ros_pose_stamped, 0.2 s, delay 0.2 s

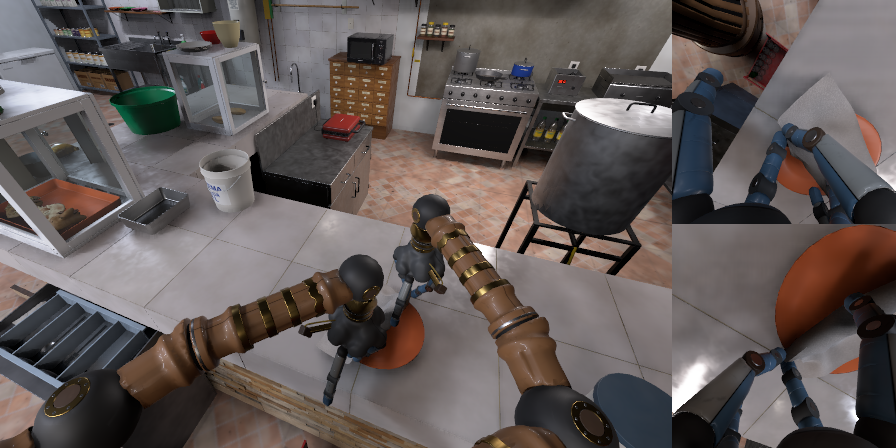R 484 -777 74, 0 0 -100, 83 56 0, 0, tips 0 -10 181, 115 0 177, -2 8 183, -116 0 177. L 386 -548 72, 0 0 -100, 83 56 0, 0, tips 0 10 182, 116 0 177, 0 -6 182, -116 0 177. Camera 87 -375 771, 70 -30 -65, -40 -92 -1
right_pose: {position: {x: 0.4842, y: -0.7768, z: 0.0742}, orientation: {x: -0.469, y: -0.883, z: 0.000, w: 0.001}}
right_gripper: {position: 0.0000}
right_thumb: {thumb_x: 0.0000, thumb_y: -0.0096, thumb_z: 0.1813}
right_index: {index_x: 0.1150, index_y: 0.0000, index_z: 0.1766}
right_middle: {middle_x: -0.0019, middle_y: 0.0079, middle_z: 0.1828}
right_ring: {ring_x: -0.1156, ring_y: 0.0000, ring_z: 0.1771}
left_pose: {position: {x: 0.3857, y: -0.5484, z: 0.0721}, orientation: {x: 0.467, y: 0.884, z: 0.002, w: 0.000}}
left_gripper: {position: 0.0000}
left_thumb: {thumb_x: 0.0000, thumb_y: 0.0096, thumb_z: 0.1815}
left_index: {index_x: 0.1158, index_y: 0.0000, index_z: 0.1772}
left_middle: {middle_x: 0.0002, middle_y: -0.0060, middle_z: 0.1818}
left_ring: {ring_x: -0.1158, ring_y: 0.0000, ring_z: 0.1768}

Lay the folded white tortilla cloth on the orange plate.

right_pose: {position: {x: 0.4573, y: -0.7885, z: 0.0515}, orientation: {x: -0.469, y: -0.883, z: 0.001, w: 0.002}}
right_thumb: {thumb_x: 0.0000, thumb_y: 0.0084, thumb_z: 0.1710}
right_index: {index_x: 0.1151, index_y: 0.0000, index_z: 0.1766}
right_middle: {middle_x: -0.0003, middle_y: -0.0180, middle_z: 0.1685}
right_ring: {ring_x: -0.1160, ring_y: 0.0000, ring_z: 0.1769}
left_pose: {position: {x: 0.3588, y: -0.5594, z: 0.0504}, orientation: {x: 0.468, y: 0.884, z: 0.002, w: 0.001}}
left_thumb: {thumb_x: 0.0000, thumb_y: -0.0092, thumb_z: 0.1707}
left_index: {index_x: 0.1157, index_y: 0.0000, index_z: 0.1773}
left_middle: {middle_x: -0.0001, middle_y: 0.0187, middle_z: 0.1677}
left_ring: {ring_x: -0.1162, ring_y: 0.0000, ring_z: 0.1772}
